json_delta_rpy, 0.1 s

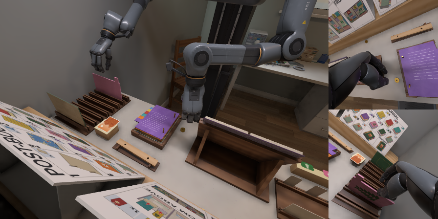R 489 -355 190, 7 1 -100, 98 17 7, 19, tips 17 29 124, 25 65 124, 6 64 125, -13 40 66. L 447 96 141, -39 -20 -90, -71 -55 43, 10, tips 17 -33 124, 25 -60 124, 6 -61 125, -14 -61 121. Base. Camera 861 274 513, -64 -43 -64, -61 79 8

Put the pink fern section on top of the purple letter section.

{"right": {"position": {"x": -0.5, "y": 0.0, "z": -4.6}, "grip": 0.20}}
